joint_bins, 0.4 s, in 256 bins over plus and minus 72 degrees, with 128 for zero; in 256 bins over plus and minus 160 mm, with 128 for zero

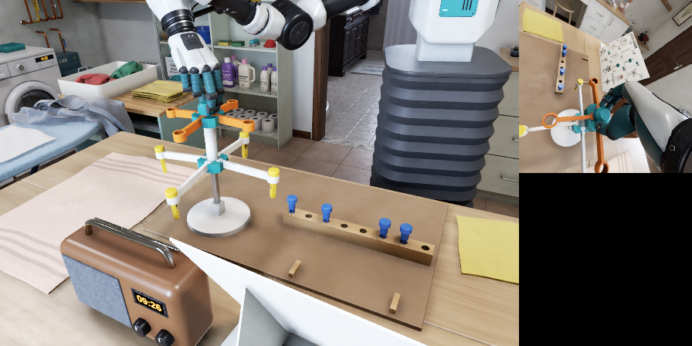R joints 60 44 53 59 -104 -60, 525 -530 296, -1 0 -100, 71 71 -1, 30, tips 16 22 124, 24 66 126, 6 68 126, -10 40 64, -21 40 57. Torso joints 463. Base. Camera 1229 -238 553, -84 -23 -49, -24 97 -4

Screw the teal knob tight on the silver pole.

104 136 161 131 146 175 41 128 128 128 128 128 128 128 127 128 128 128 125 128 128 126 128 128 128 128
